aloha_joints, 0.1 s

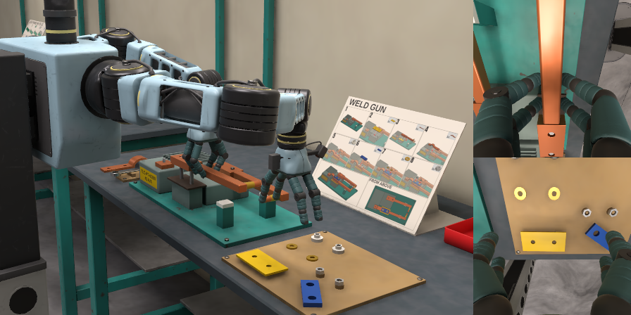R joints 95 83 -103 122 -94 83 -46, 388 -341 128, 0 0 -100, -10 -99 0, 112, tips 19 -73 127, 19 73 127, -19 73 127, -19 -73 127. L joints 95 19 -104 99 -87 77 -106, 424 9 120, 0 0 -100, -100 10 0, 17, tips 19 16 130, 19 -18 131, -19 -18 131, -19 16 131. Torso joints 766. Base. Camera -524 -1290 611, 60 75 -27, 78 -63 1
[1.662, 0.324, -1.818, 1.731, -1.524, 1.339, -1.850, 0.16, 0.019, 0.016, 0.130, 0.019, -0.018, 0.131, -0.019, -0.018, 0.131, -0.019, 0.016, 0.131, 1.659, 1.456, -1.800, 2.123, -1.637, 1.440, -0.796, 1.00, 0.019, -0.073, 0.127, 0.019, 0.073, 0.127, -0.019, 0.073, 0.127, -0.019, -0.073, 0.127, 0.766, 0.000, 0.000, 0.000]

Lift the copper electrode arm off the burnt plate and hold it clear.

[1.734, 0.373, -1.756, 1.770, -1.450, 1.417, -1.864, 0.02, 0.019, -0.007, 0.120, 0.019, 0.014, 0.113, -0.019, 0.015, 0.113, -0.019, -0.016, 0.113, 1.667, 1.448, -1.792, 2.131, -1.629, 1.453, -0.781, 1.00, 0.019, -0.073, 0.127, 0.019, 0.073, 0.127, -0.019, 0.073, 0.127, -0.019, -0.072, 0.127, 0.766, 0.000, 0.000, 0.000]
